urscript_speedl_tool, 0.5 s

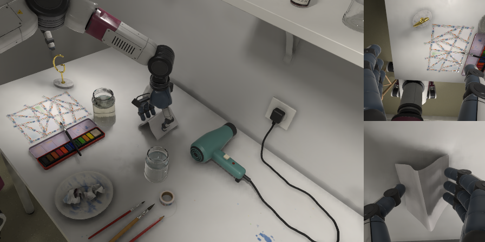R 2 705 741, 0 100 0, -72 0 70, 61, tips 0 -40 145, 23 39 146, 0 39 146, -23 38 146. L -388 509 876, 0 100 0, 72 0 -70, 126, tips 0 76 145, 23 -74 147, 0 -74 147, -23 -74 147. Camera 1481, 9 68 73, 99 -13 0

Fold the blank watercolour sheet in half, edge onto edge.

speedl(in_tool([-0.014, 0.001, -0.025, 0.00, 0.02, -0.07]), a=5) # right
rq_move(173) # right
set_thumb([0.000, 0.026, -0.002]) # right
set_index([0.000, -0.022, -0.001]) # right
set_middle([0.000, -0.020, 0.000]) # right
set_ring([0.000, -0.020, 0.000]) # right
speedl(in_tool([0.000, 0.000, 0.000, 0.00, 0.00, 0.00]), a=5) # left
rq_move(0) # left
set_thumb([0.000, 0.000, 0.000]) # left
set_index([0.000, 0.000, 0.000]) # left
set_middle([0.000, 0.000, 0.000]) # left
set_ring([0.000, 0.000, 0.000]) # left
